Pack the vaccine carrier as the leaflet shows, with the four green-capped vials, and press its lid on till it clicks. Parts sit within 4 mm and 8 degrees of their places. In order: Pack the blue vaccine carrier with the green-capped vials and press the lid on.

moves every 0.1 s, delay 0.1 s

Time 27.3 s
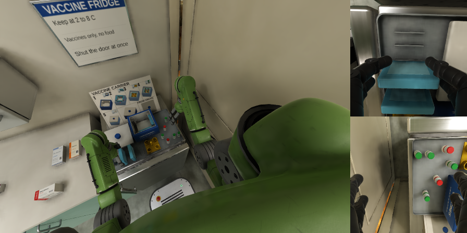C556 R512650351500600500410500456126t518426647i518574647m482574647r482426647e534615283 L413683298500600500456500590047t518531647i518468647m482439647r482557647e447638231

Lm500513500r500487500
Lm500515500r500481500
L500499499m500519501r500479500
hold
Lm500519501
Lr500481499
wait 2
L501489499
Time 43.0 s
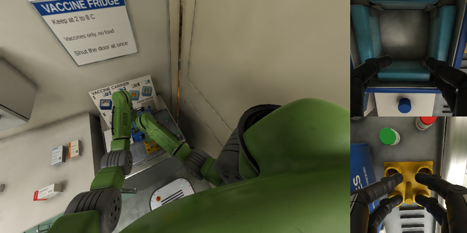C556 R465685324500600500541500409013t518487646i518516647m482516647r482483647e525627276 L434671350500600500542500409047t518531647i518468647m482431647r482550648e444623275

Rt500501500i500499499m500499499r500501499 L491485495500525500500
Rt500508497i500490495m500490495r500511495 L486494493500537500500
Rt500515493i500480490m500479490r500521490 L482499491500546500500
Rt500519490i500473486m500472485r500529485 L480500491500552500500
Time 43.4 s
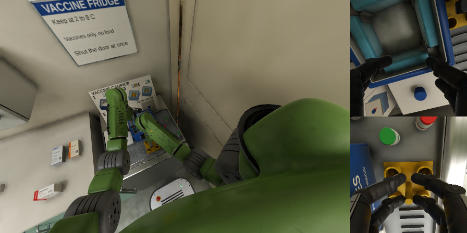C556 R464686324500600500541500409001t518492645i518509644m482512645r482488645e525627276 L429666348500600501502501400047t518531647i518468647m482431647r482551647e443621274

Ri500478488m500472485r500528485 L479499491500555501500
R501497499t500513493i500481490m500474486r500526486 L479500490500555501500
R501487499t500512493i500483490m500475487r500524487 L480502490500555500500
R501474499t500511494i500484491m500477488r500523488 L480503490500555500500
